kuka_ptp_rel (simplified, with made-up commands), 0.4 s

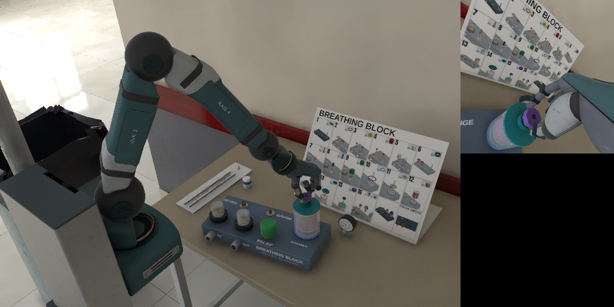R joints 31 17 130 -5 0, 475 -230 183, 0 -1 -100, 86 -51 1, 9, tips 1 30 124, 27 62 126, 7 45 69. Torso joints 693. Base. Camera -354 -816 996, 58 61 -54, 66 -74 -12

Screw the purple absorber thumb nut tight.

PTP_REL {A1 -0.05, A2 -0.01, A3 0.01, A4 -0.01, A5 0.03}
GRIP(0.0)
SET_thumb({thumb_x 6.8, thumb_y -0.7, thumb_z -1.1})
SET_index({index_x -6.4, index_y 1.6, index_z 0.0})
